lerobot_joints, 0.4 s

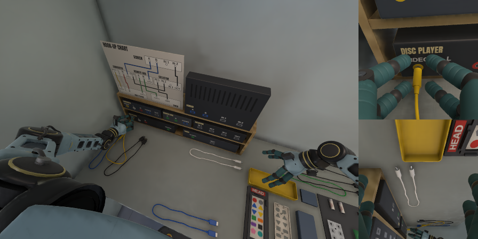R joints 63 46 -85 73 107 -62 -169, 515 -192 922, -4 50 -87, -100 -8 0, 112, tips 19 -66 131, 19 66 131, -19 66 131, -19 -66 131. L joints 26 62 -81 56 -94 -37 -88, 514 554 856, 94 10 -32, 8 -99 -7, 16, tips 19 16 131, 19 -16 131, -19 -16 131, -19 16 131. Torso joints 823. Base. Head 26 49. Camera 124 35 1520, 59 29 -75, 43 -90 0
{"right_j1.pos": 63.1, "right_j2.pos": 46.2, "right_j3.pos": -84.7, "right_j4.pos": 73.1, "right_j5.pos": 107.2, "right_j6.pos": -62.0, "right_j7.pos": -169.0, "right_grip.pos": 100, "right_thumb_x.pos": 18.6, "right_thumb_y.pos": -65.9, "right_thumb_z.pos": 131.2, "right_index_x.pos": 18.6, "right_index_y.pos": 65.7, "right_index_z.pos": 131.2, "right_middle_x.pos": -18.6, "right_middle_y.pos": 65.7, "right_middle_z.pos": 131.2, "right_ring_x.pos": -18.6, "right_ring_y.pos": -65.7, "right_ring_z.pos": 131.2, "left_j1.pos": 26.4, "left_j2.pos": 62.5, "left_j3.pos": -81.4, "left_j4.pos": 55.6, "left_j5.pos": -93.5, "left_j6.pos": -37.5, "left_j7.pos": -88.5, "left_grip.pos": 14, "left_thumb_x.pos": 18.8, "left_thumb_y.pos": 16.0, "left_thumb_z.pos": 131.3, "left_index_x.pos": 18.6, "left_index_y.pos": -16.1, "left_index_z.pos": 131.3, "left_middle_x.pos": -18.6, "left_middle_y.pos": -15.9, "left_middle_z.pos": 130.8, "left_ring_x.pos": -18.6, "left_ring_y.pos": 16.5, "left_ring_z.pos": 130.6, "t1.pos": 823.1, "forward.pos": 0.0, "left.pos": 0.0, "turn_left.pos": 0.0, "pan.pos": 25.7, "tilt.pos": 48.7}

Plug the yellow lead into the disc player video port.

{"right_j1.pos": 63.1, "right_j2.pos": 46.2, "right_j3.pos": -84.7, "right_j4.pos": 73.1, "right_j5.pos": 107.2, "right_j6.pos": -62.0, "right_j7.pos": -169.0, "right_grip.pos": 100, "right_thumb_x.pos": 18.6, "right_thumb_y.pos": -65.8, "right_thumb_z.pos": 131.2, "right_index_x.pos": 18.6, "right_index_y.pos": 65.7, "right_index_z.pos": 131.2, "right_middle_x.pos": -18.6, "right_middle_y.pos": 65.7, "right_middle_z.pos": 131.2, "right_ring_x.pos": -18.6, "right_ring_y.pos": -65.7, "right_ring_z.pos": 131.2, "left_j1.pos": 26.0, "left_j2.pos": 63.1, "left_j3.pos": -81.4, "left_j4.pos": 56.7, "left_j5.pos": -93.1, "left_j6.pos": -37.4, "left_j7.pos": -88.7, "left_grip.pos": 14, "left_thumb_x.pos": 18.8, "left_thumb_y.pos": 16.2, "left_thumb_z.pos": 131.4, "left_index_x.pos": 18.6, "left_index_y.pos": -15.9, "left_index_z.pos": 131.4, "left_middle_x.pos": -18.6, "left_middle_y.pos": -15.8, "left_middle_z.pos": 130.8, "left_ring_x.pos": -18.6, "left_ring_y.pos": 17.1, "left_ring_z.pos": 130.6, "t1.pos": 823.1, "forward.pos": 0.0, "left.pos": 0.0, "turn_left.pos": 0.0, "pan.pos": 25.7, "tilt.pos": 48.7}
